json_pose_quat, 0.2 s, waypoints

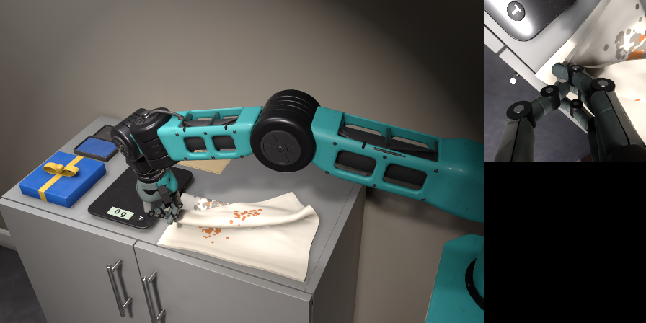R 684 19 869, 0 -18 -98, -56 -81 15, 0, tips 0 -3 120, 19 -5 121, 0 6 125, -19 -5 121. Camera 138 711 1622, 37 -72 -59, -90 -42 -6
{"arm": {"position": [0.684, 0.019, 0.869], "rotation": [0.086, 0.952, -0.293, 0.025], "gripper": 0.000, "thumb": [0.000, -0.003, 0.120], "index": [0.019, -0.005, 0.121], "middle": [0.000, 0.006, 0.125], "ring": [-0.019, -0.005, 0.121]}}

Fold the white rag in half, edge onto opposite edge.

{"arm": {"position": [0.687, 0.028, 0.842], "rotation": [0.093, 0.945, -0.312, 0.036], "thumb": [0.000, 0.002, 0.118], "index": [0.019, -0.004, 0.121], "middle": [0.000, -0.004, 0.121], "ring": [-0.019, -0.004, 0.121]}}
